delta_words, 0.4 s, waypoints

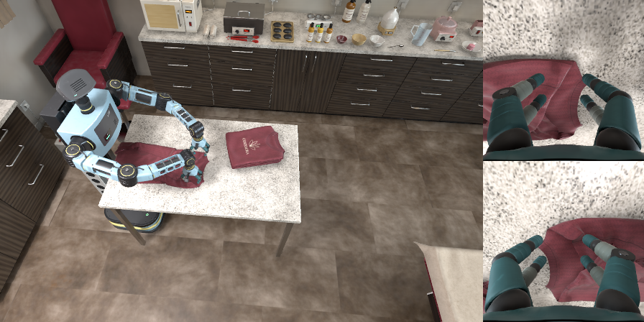R -275 1469 868, -1 100 0, -99 -1 14, 57, tips 18 -37 130, 19 36 131, -19 36 131, -19 -36 131. L -244 1469 1067, -1 100 0, 98 0 -17, 54, tips 19 35 131, 19 -35 131, -19 -36 131, -19 36 131. Base. Camera 1540, 1 83 56, 100 -1 0

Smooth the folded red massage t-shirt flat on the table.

R right 6 down 36 near 1 cw 1 tipright 1 close 3t500502500i500499500m500499500r500501500 L right 14 down 36 away 5 ccw 1 close 17t500496501i500505500m500504500r500495500
